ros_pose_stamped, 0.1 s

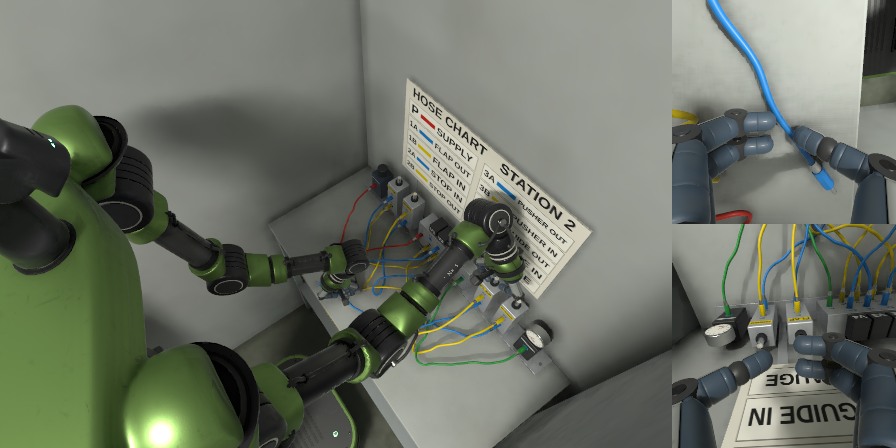R 685 -188 290, 9 0 -100, 0 100 0, 18, tips 0 -18 130, 12 16 131, -12 17 131. L 402 117 2, 5 -1 -100, -96 26 -5, 15, tips 0 16 129, 12 -15 130, -12 -16 130. Base. Camera 212 -380 1277, 22 48 -85, 83 -54 -10
right_pose: {position: {x: 0.6852, y: -0.1877, z: 0.2895}, orientation: {x: 0.000, y: 0.999, z: 0.000, w: 0.043}}
right_gripper: {position: 0.0176}
right_thumb: {thumb_x: 0.0000, thumb_y: -0.0182, thumb_z: 0.1299}
right_index: {index_x: 0.0115, index_y: 0.0164, index_z: 0.1305}
right_middle: {middle_x: -0.0115, middle_y: 0.0166, middle_z: 0.1306}
left_pose: {position: {x: 0.4019, y: 0.1169, z: 0.0025}, orientation: {x: -0.608, y: 0.793, z: -0.019, w: 0.015}}
left_gripper: {position: 0.0149}
left_thumb: {thumb_x: 0.0000, thumb_y: 0.0165, thumb_z: 0.1294}
left_index: {index_x: 0.0115, index_y: -0.0152, index_z: 0.1301}
left_middle: {middle_x: -0.0115, middle_y: -0.0159, middle_z: 0.1303}
base: {forward: 0.0000, left: 0.0000, turn_left: 0.000}

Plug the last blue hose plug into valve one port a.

right_pose: {position: {x: 0.6851, y: -0.1879, z: 0.2894}, orientation: {x: 0.000, y: 0.999, z: 0.000, w: 0.043}}
right_gripper: {position: 0.0173}
right_thumb: {thumb_x: 0.0000, thumb_y: -0.0187, thumb_z: 0.1299}
right_index: {index_x: 0.0115, index_y: 0.0168, index_z: 0.1310}
right_middle: {middle_x: -0.0115, middle_y: 0.0163, middle_z: 0.1304}
left_pose: {position: {x: 0.4005, y: 0.1197, z: 0.0029}, orientation: {x: -0.637, y: 0.771, z: -0.018, w: 0.016}}
left_gripper: {position: 0.0148}
left_thumb: {thumb_x: 0.0000, thumb_y: 0.0164, thumb_z: 0.1295}
left_index: {index_x: 0.0115, index_y: -0.0146, index_z: 0.1298}
left_middle: {middle_x: -0.0115, middle_y: -0.0157, middle_z: 0.1299}
